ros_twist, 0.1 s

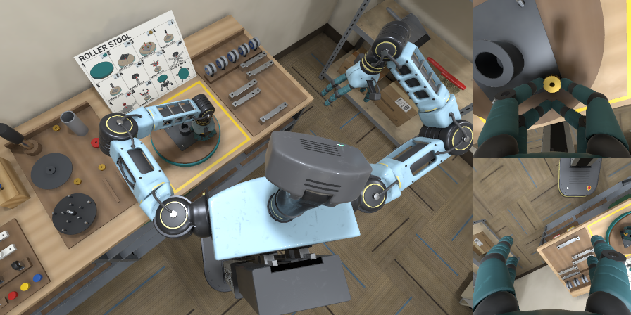R 376 -304 1192, 0 0 -100, 0 100 0, 112, tips 19 -66 131, 19 66 131, -19 66 131, -19 -66 131. L 458 137 848, 1 0 -100, 17 -99 0, 20, tips 19 18 131, 19 -18 131, -19 -6 127, -19 7 127. Base. Camera -24 165 1861, 33 -14 -93, -16 -98 9

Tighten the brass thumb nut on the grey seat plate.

right_twist: {linear: {x: 0.000, y: 0.000, z: 0.000}, angular: {x: 0.00, y: 0.00, z: 0.00}}
right_gripper: {position: 0.112}
right_thumb: {thumb_x: 0.000, thumb_y: 0.000, thumb_z: 0.000}
right_index: {index_x: 0.000, index_y: 0.000, index_z: 0.000}
right_middle: {middle_x: 0.000, middle_y: 0.000, middle_z: 0.000}
right_ring: {ring_x: 0.000, ring_y: 0.000, ring_z: 0.000}
left_twist: {linear: {x: 0.019, y: 0.033, z: -0.001}, angular: {x: -0.04, y: 0.03, z: -1.88}}
left_gripper: {position: 0.005}
left_thumb: {thumb_x: 0.000, thumb_y: 0.000, thumb_z: 0.000}
left_index: {index_x: 0.000, index_y: 0.000, index_z: 0.000}
left_middle: {middle_x: 0.000, middle_y: 0.000, middle_z: 0.000}
left_ring: {ring_x: 0.000, ring_y: 0.000, ring_z: 0.000}
cmd_vel: {linear: {x: 0.000, y: 0.000}, angular: {z: 0.00}}
